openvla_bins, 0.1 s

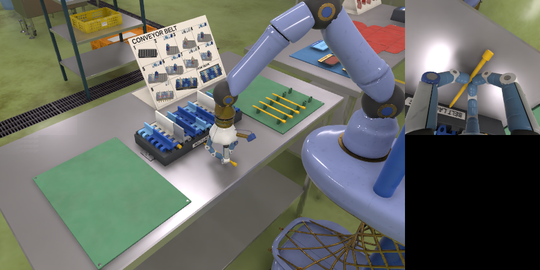R 66 79 1058, 0 78 62, -76 40 -51, 4, tips 0 -14 132, 7 4 132, -7 4 132. Base. Camera 725, 0 -78 -62

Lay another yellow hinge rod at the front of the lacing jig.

128 127 127 128 128 128 0 128 128 128 128 128 128 128 128 128 128 128 128
